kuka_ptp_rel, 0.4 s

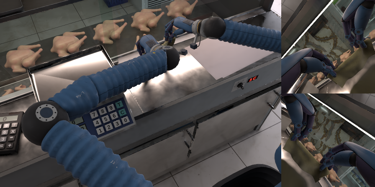R joints 90 45 -71 107 44 -49 49, 859 -95 104, 44 26 -86, 78 36 51, 1, tips 16 29 145, 25 44 144, 6 45 142, -10 42 138. L joints 120 32 -108 113 34 -75 101, 825 41 105, 51 -1 -86, -86 -8 -51, 2, tips 14 -29 144, 23 -46 143, 6 -47 143, -10 -42 138. Torso joints 230. Camera 46 425 898, 57 -26 -78, -44 -90 -2

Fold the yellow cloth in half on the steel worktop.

R: PTP_REL {A1 -1.78, A2 3.17, A3 0.20, A4 5.67, A5 -3.54, A6 -0.60, A7 3.31}
R: GRIP(0.0)
L: PTP_REL {A1 -0.40, A2 -0.23, A3 -0.27, A4 4.71, A5 -2.32, A6 -4.38, A7 3.03}
L: GRIP(0.0)
